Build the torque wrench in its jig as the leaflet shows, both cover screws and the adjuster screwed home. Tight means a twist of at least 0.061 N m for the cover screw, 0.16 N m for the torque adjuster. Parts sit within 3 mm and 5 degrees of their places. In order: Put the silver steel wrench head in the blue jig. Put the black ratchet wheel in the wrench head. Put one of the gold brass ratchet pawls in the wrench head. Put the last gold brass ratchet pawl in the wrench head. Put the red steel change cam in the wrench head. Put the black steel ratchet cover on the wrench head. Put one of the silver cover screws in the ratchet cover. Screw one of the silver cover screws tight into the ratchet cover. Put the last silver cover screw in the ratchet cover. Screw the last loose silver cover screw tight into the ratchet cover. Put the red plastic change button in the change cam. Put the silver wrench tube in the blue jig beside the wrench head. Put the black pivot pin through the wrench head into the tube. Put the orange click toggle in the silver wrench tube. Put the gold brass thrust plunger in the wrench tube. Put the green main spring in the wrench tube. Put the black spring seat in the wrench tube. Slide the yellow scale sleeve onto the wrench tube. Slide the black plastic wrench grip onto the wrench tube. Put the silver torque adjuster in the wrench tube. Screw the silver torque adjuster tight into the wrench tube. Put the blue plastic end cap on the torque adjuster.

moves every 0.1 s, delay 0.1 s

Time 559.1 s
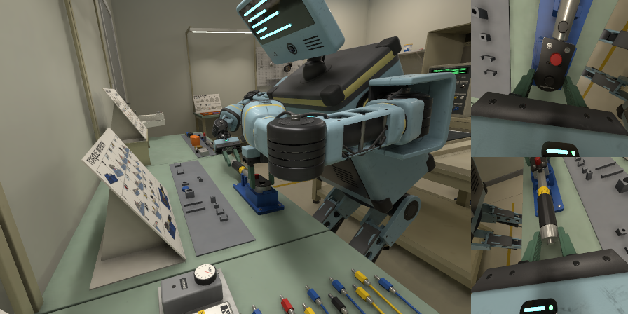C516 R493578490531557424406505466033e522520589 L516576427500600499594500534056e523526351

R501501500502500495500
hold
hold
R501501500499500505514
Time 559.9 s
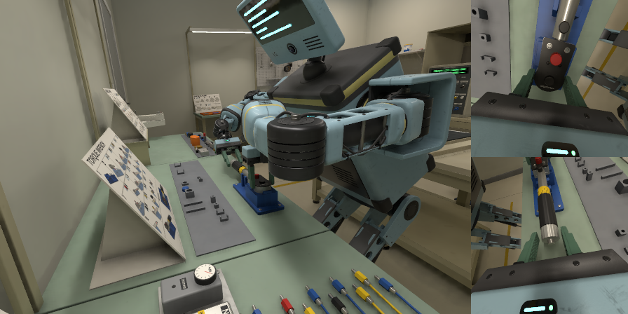C516 R494578490528557423406500466044e523520589 L516576427500600499594500534056e523525351

hold
hold
R499497502
R498494504
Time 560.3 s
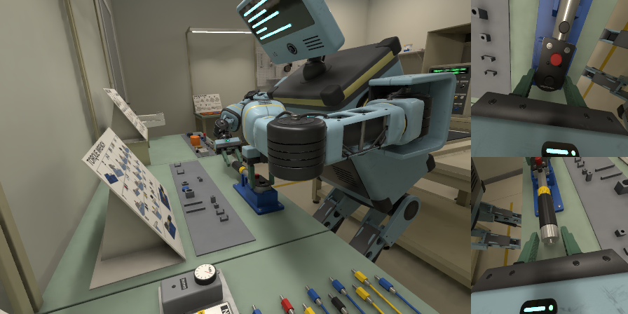C516 R494578490528557423406500466044e523520589 L516576427500600499594500534056e523525351

R497489507e507498503
R495484509e509498503
R489481506502500501500
R483483501505500502500
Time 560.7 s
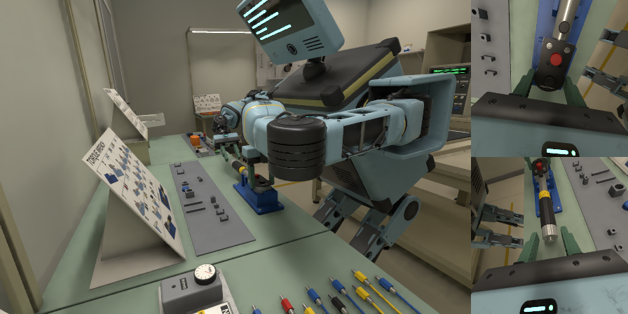C516 R491572493528558423406500466044e526519590 L516576427500600499594500534056e523526351

R479488495509500503500
R477493490513500504500
R475495488515500505500
R474495487515500505500
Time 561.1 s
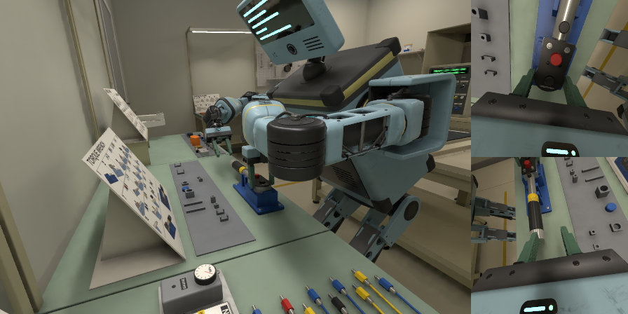C516 R482567490524570433406500466044e519521587 L516576427500600499594500534056e523526351

R475496487515500505500
R475497487515500505500
R477500486515501505500e463505474
R479504484515500505503
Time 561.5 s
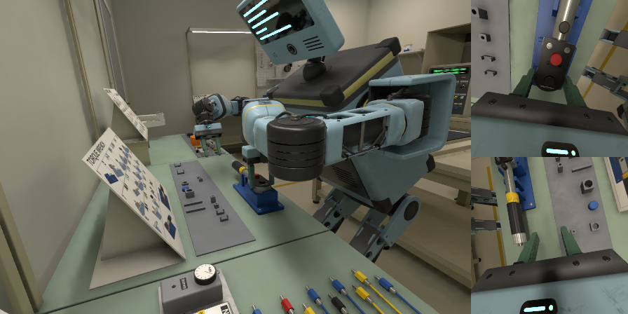C516 R471566484518585451406500466044e503527578 L516576427500600499594500534056e523526351

R480506482516500505500
R481508481516500505495
R482508481515500505500
R482509482515500505500
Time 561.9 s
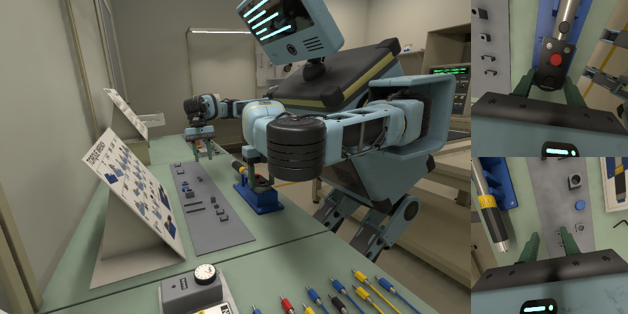C516 R462569476511596473406501466042e488529563 L516576427500600499594500534056e523526351

R481508482515500506500
R482507482515500505500
R482506482515500505500
R482507483515500505503
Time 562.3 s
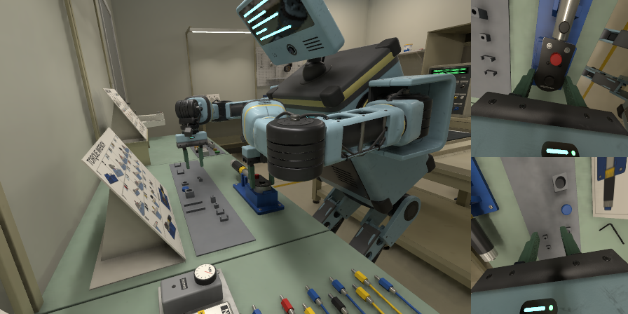C516 R455572467502600495406501466042e477529545 L516576427500600499594500534056e523526351

R483510485515500505500
R486515487514500505495
R489518490511500504500
R492519494507500503500
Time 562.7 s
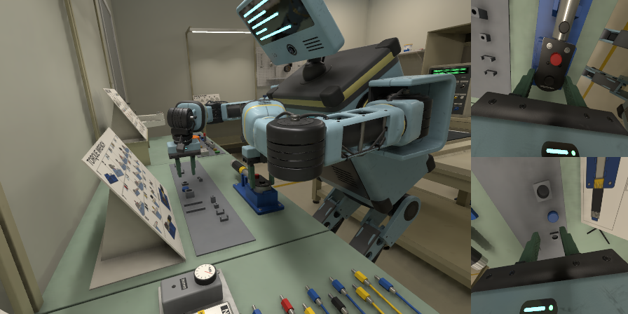C516 R448578461495598517406501466040e471528528 L516576427500600499594500534056e523526351

R495515497
R498509498
R499504499
hold
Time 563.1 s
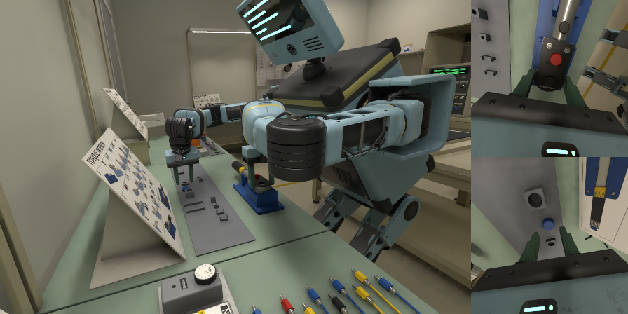C516 R446583459493598521406500466040e470530522 L516576427500600499594500534056e523526351

hold
R501501500
R501503500501500500500
R500505500
R500506500500499500497
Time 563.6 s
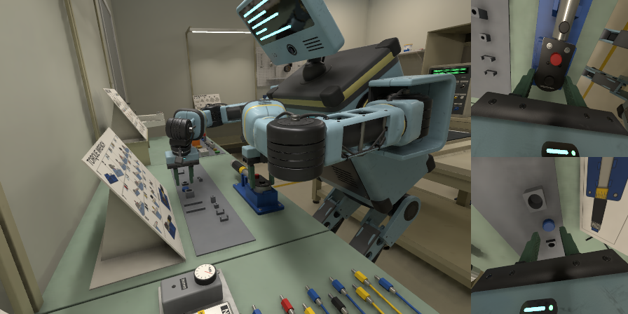C516 R446584459492597522406500466040e470530522 L516576427500600499594500534056e523526351

R501508500
R501509499500500500497
R500508499
R500507500
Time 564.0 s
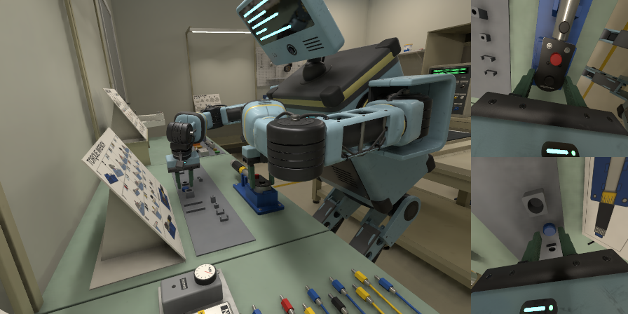C516 R446588459492597521406500466034e470532522 L516576427500600499594500534056e523526351

R500505501
R500503501
R500502500
hold
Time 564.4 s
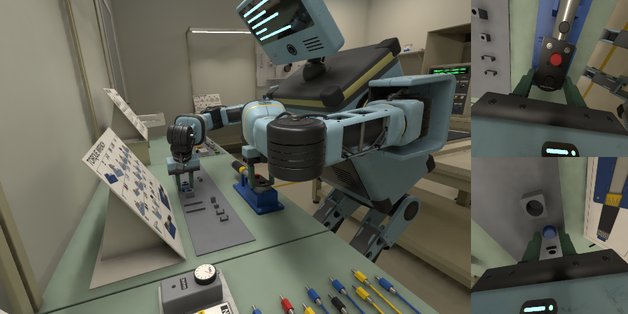C516 R446590459492597521406500466034e471533522 L516576427500600499594500534056e523526351

hold
R500500500500500500496
hold
R500499500500500500470
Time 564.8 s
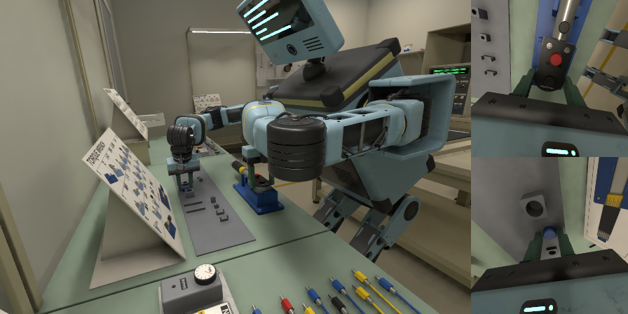C516 R446590459492597521406500466030e471533522 L516576427500600499594500534056e523526351

hold
hold
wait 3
R500498500
R500494500
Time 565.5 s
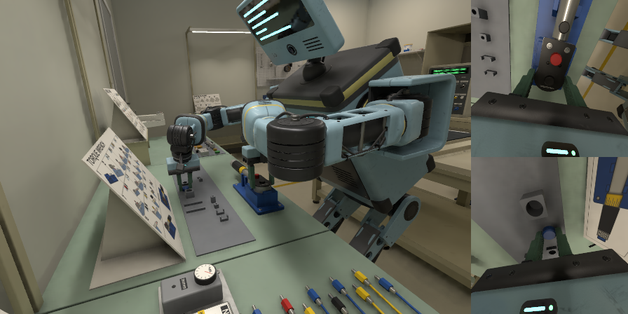C516 R446589459492597521406500466025e471533522 L516576427500600499594500534056e523526351

R500488499
R500484499499500500500
R502480500495500498500
R504479502490500497500
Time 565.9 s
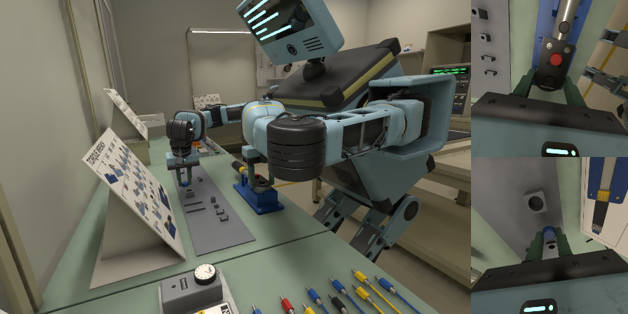C516 R446584459493598520406500466025e470531522 L516576427500600499594500534056e523526351

R507483508486500496500
R511489513484500494500e512499539
R513494516483500494500
R513496516484500495500
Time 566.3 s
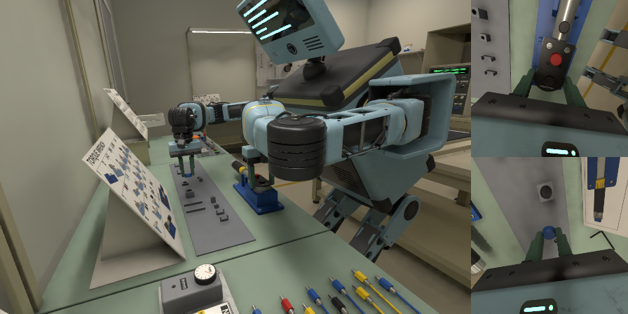C516 R450577463500600498406500466025e473530534 L516576427500600499594500534056e523526351

R513497517484500494500
R513495517484500494500
R514494518484500495500
R513494518483500495500
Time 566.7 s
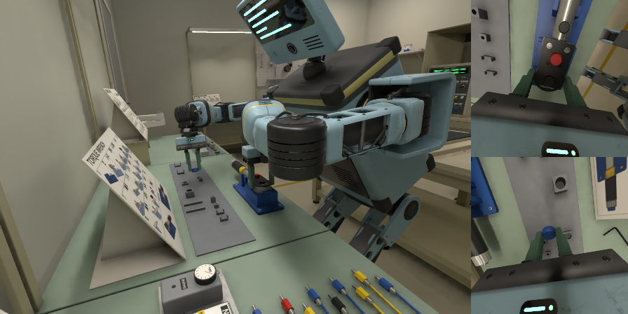C516 R456575471509596475406500466025e481532552 L516576427500600499594500534056e523525351

R513495518483500494500
R513495518484500494500
R513494518484500495500
R513494518484500495500
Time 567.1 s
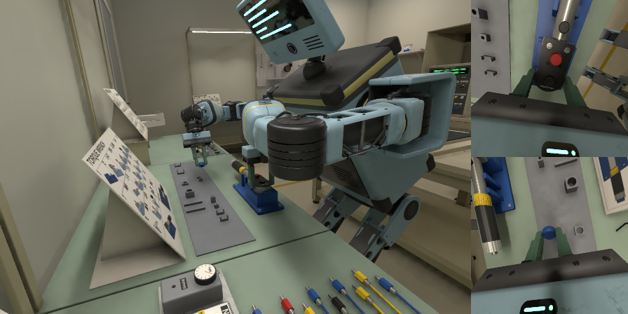C516 R461573479518586452406500466025e493532568 L516576427500600499594500534056e523525351

R514494518484500494500
R515496518484500494500
R516498516484500495500
R517500514484500495500
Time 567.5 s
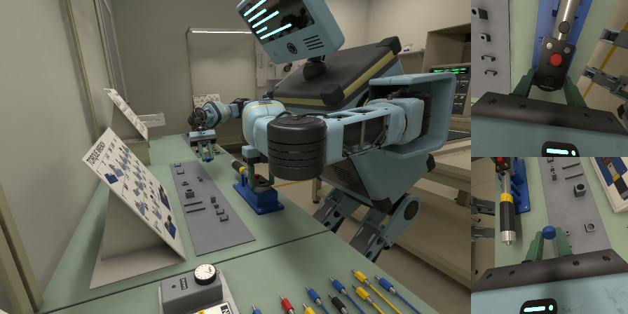C516 R467570487524570432406500466025e506529579 L516576427500600499594500534056e523525351

R517503513484499495500
R518504512483499494500
R519504512483500494500
R520504512484500495500
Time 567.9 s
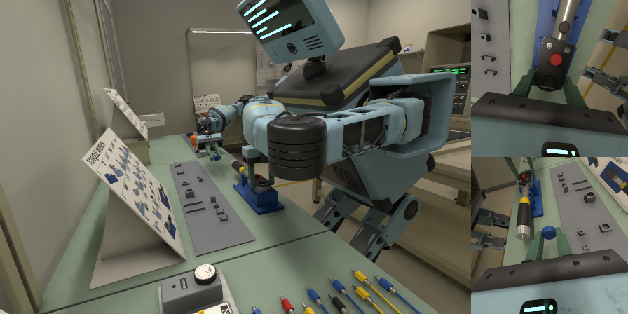C516 R475572493530548418406500465025e515525585 L516576427500600499594500534056e523525351

R520504512484500495500
R519504512485500495500
R519506510489500497500
R519509506494500498500
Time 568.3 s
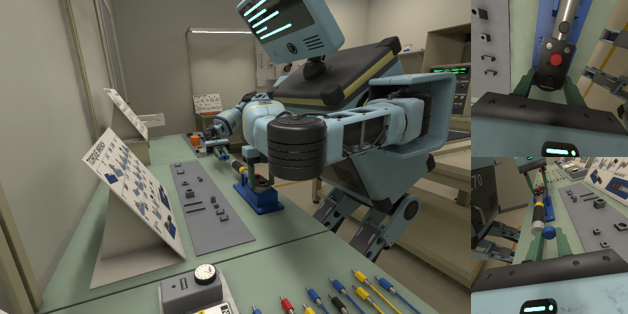C516 R483574499533526409406500466025e520522588 L516576427500600499594500534056e523525351

R516510499
R512509493
R508507493
R505504495
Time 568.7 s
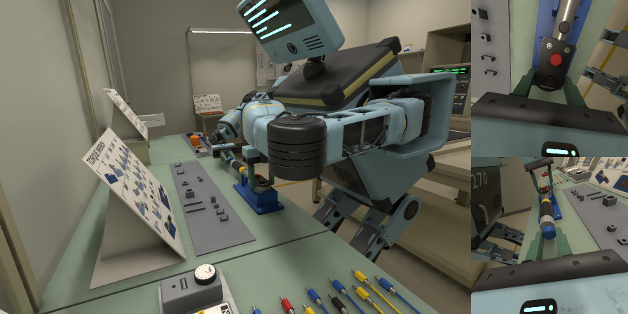C516 R490578498533522408406500466025e521521588 L516576427500600499594500534056e523525351

R502502497
hold
hold
R501500500
R501500499
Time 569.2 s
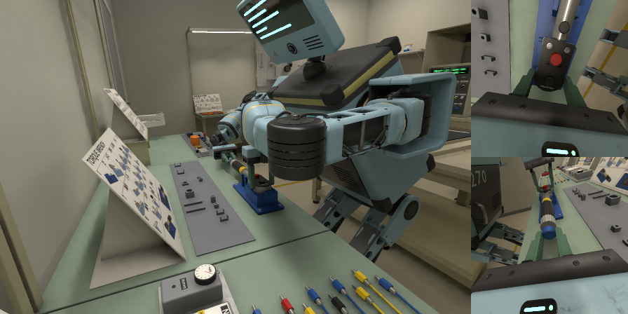C516 R491578497533522408406500466025e521522588 L516576427500600499594500534056e523525351

R501500498
R501500498
R501500498
hold
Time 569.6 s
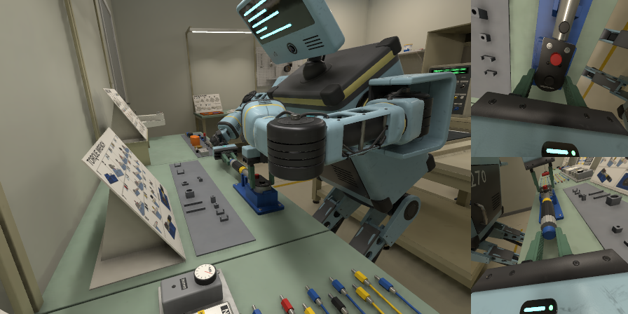C516 R491578497533522408406500466025e521522588 L516576427500600499594500534056e523525351

R501500498
hold
R500500499
R500500499
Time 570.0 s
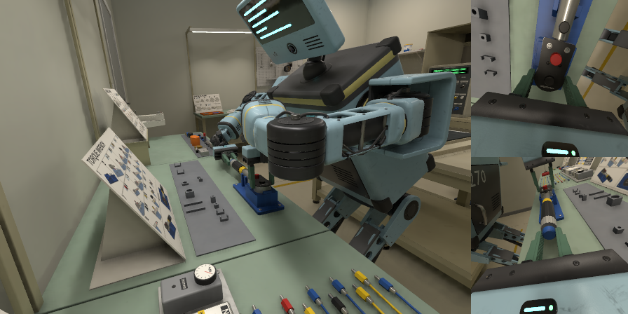C516 R491578496533522408406500466025e521522588 L516576427500600499594500534056e523525351

hold
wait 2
R501500499
R501500498
R501500498
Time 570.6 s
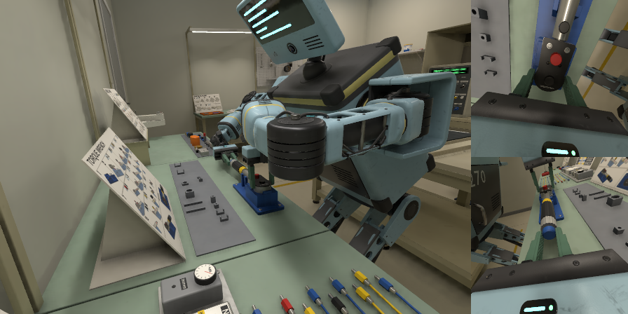C516 R492578496533522408406500466025e521522588 L516576427500600499594500534056e523525351

R501500498
R501500498
R501500497
hold
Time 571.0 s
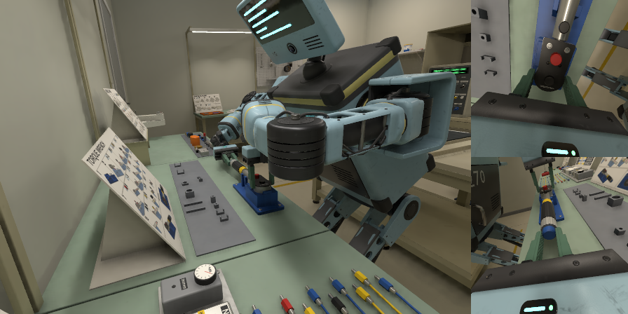C516 R492578495533522408406500466025e521522588 L516576427500600499594500534056e523525351

R501500497
R501500497
hold
R502500496
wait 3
R502500496
R502500495
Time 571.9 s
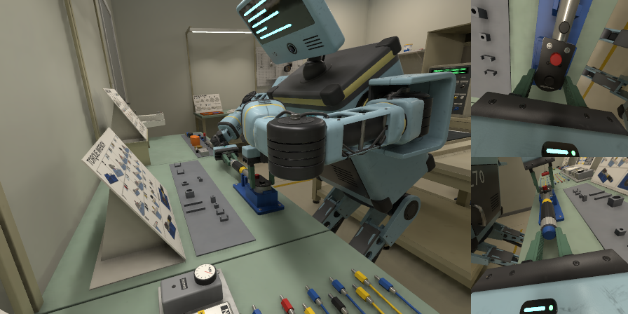C516 R492578494533523408406500466025e521522588 L516576427500600499594500534056e523525351

R502499494
hold
R503500494
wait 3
R503500493
hold
hold
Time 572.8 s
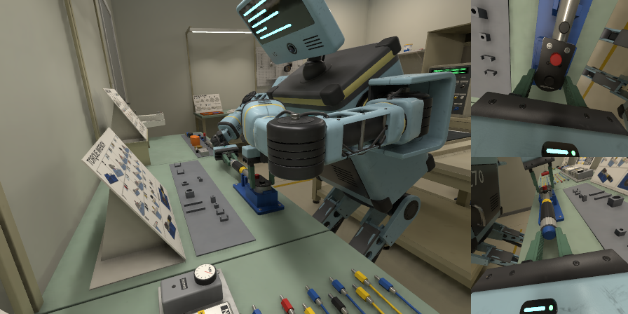C516 R492578494533523408406500466025e521522588 L516576427500600499594500534056e523525351

R503499495
R502499497
R501499499
R500499501
R500499502
hold
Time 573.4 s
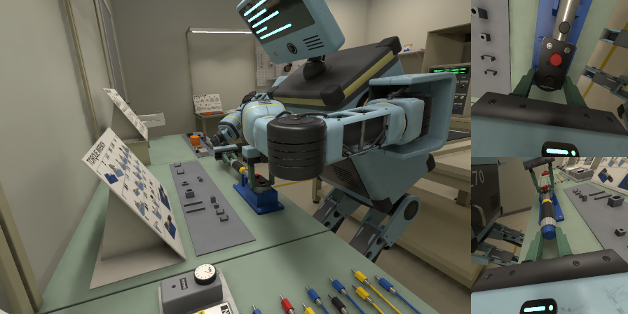C516 R492578494533523408406500466025e521522588 L516576427500600499594500534056e523525351

R499500503
R499500503
hold
hold
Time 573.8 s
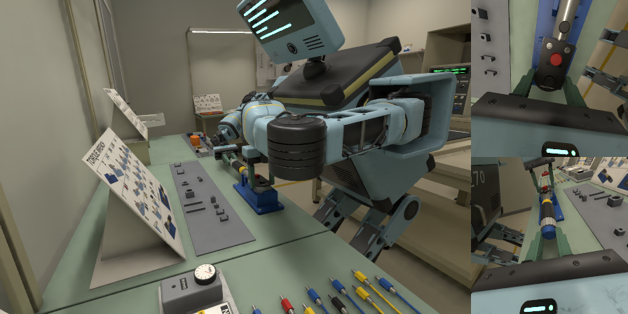C516 R492578495533523408406500466025e521522588 L516576427500600499594500534056e523525351

hold
R500500501
R499500500
R499500500500499500515 L500500500500500500516
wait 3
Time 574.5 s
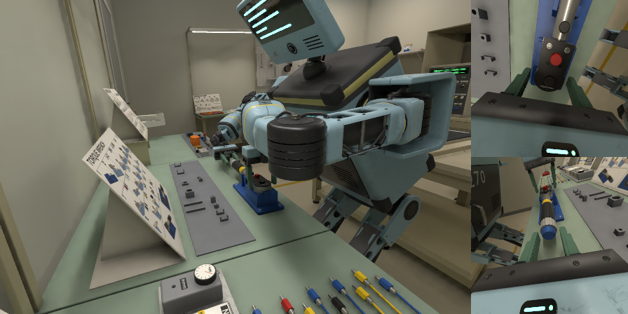C516 R491578495534523409406500466040e521523588 L516576427500600499594500534072e523525351

L500499500
L500496500
R499499502 L500492500
R498499505 L500485500
R497499508 L499478500
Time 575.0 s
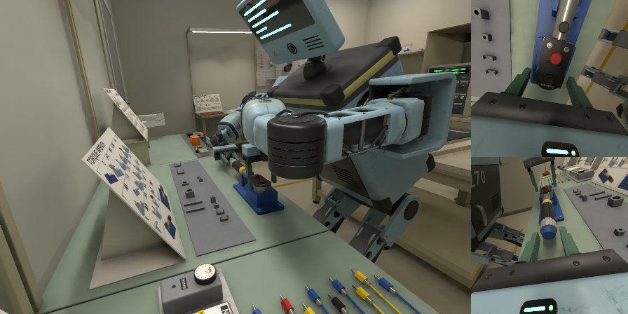C516 R491578495534522409406500465040e521523588 L516574427500600499594500534072e523524351

R497498510 L499472500
R497497510 L501470498
R496497510 L502475489
R496496510 L503481479
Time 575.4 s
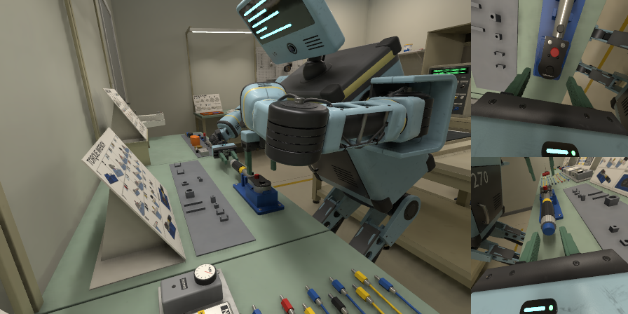C516 R490577499534523409406500466040e522521588 L516563427500600499594501534072e523518351

R496494509 L505489472
R496492508501500500503 L505495470501500500500
R496492507502500501500 L505497470503500501500
R497491505503500502500e508496503 L505497470504500501500
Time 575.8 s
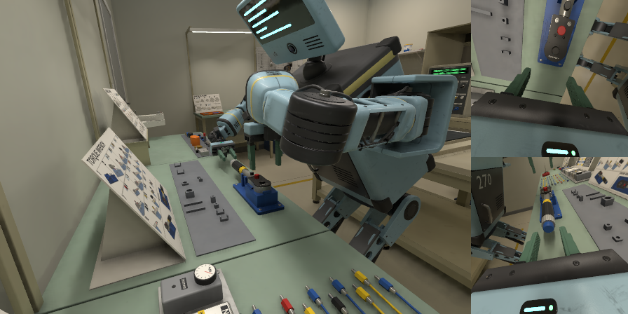C516 R488575503533523409406500466043e523519589 L518557416499600500594500534072e530516341

R497490504504500501500 L505497471505500501500
R497490504505500501505 L504497472505500501500e531503471
R496491504505500502500 L503497472504500502500
R496491504504500502503 L504497471505500502500
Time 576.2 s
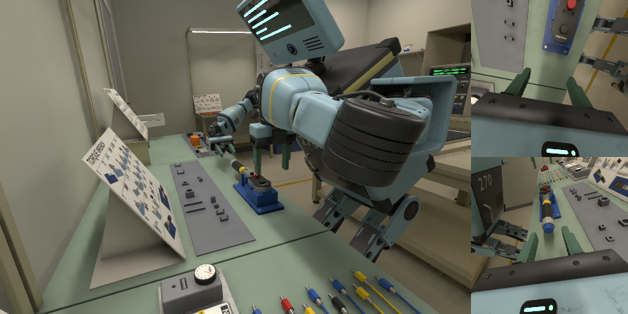C516 R486570505533529410406500466048e526517590 L521556403497600508594500534072e544519327

R497491504504500501500 L505497470505500501500
R497490503505500501500 L505496470505500501500
R497490503505500501500 L505496471505500502500
R496490503504500502505 L505497471505499502500
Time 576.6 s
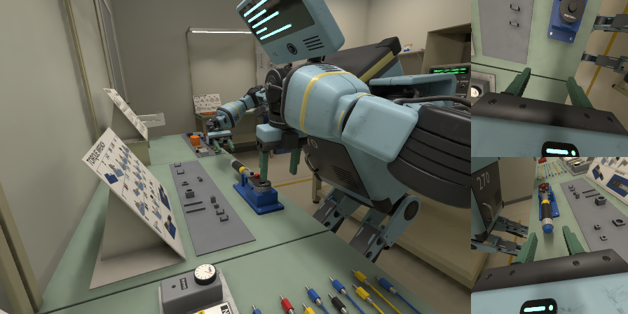C516 R485566507532536412406500466051e528514590 L523554390494599515594500534072e561521316

R496490503504500502500 L506496470505499501500
R497490504504500501500 L508494470505500501500
R497489504504500501500 L512495473505500502500
R497490504505500501504 L516496475505500502500
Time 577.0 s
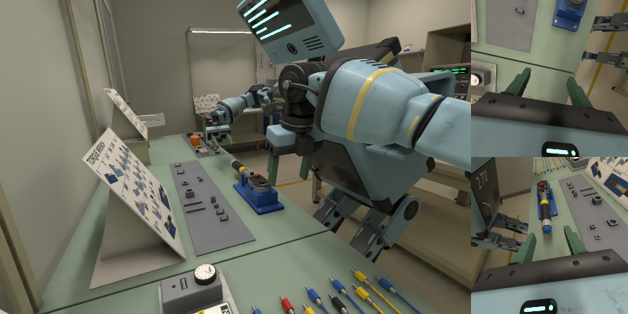C516 R483562508531543415406500466056e530512590 L526552377491597523594500534072e581523310

R496490504505500502500 L518495476505500501500
R496490503504500502500 L519495477505500501500
R496491503504500501500 L516495480504500501500
R497492503503500501500 L514496482503500501500
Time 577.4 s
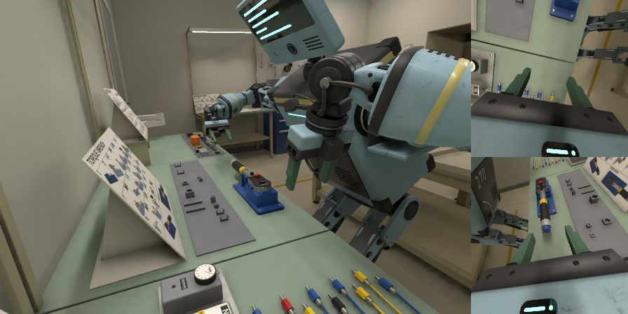C516 R481557510529549418406500466060e531511591 L535550366489594531594500534072e602521309

R497495502502500501500 L510497487503500501500
R498497501 L506498493
R499499500501500500500 L502500497
hold
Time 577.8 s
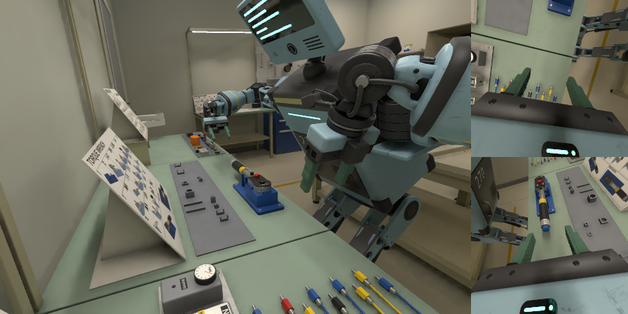C516 R480555511529553420406500466060e531510591 L540549361487593535594501534072e614519311

hold
hold
hold
hold
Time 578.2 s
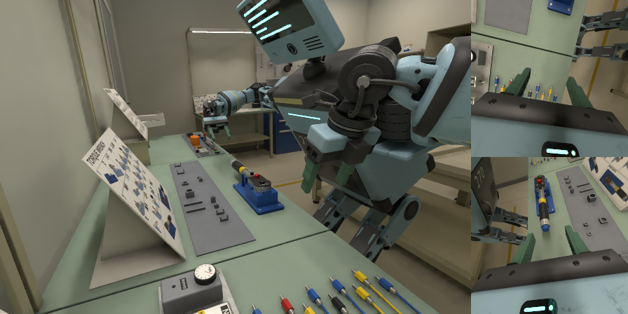C516 R480555511529553420406500466060e531510591 L540549361487593534594500534072e614519311

hold
hold
hold
hold
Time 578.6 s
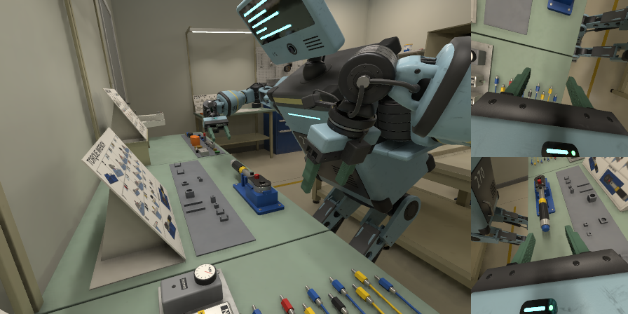C516 R480555511529553420406500466060e531510591 L540549361487593534594500534072e614519311

done
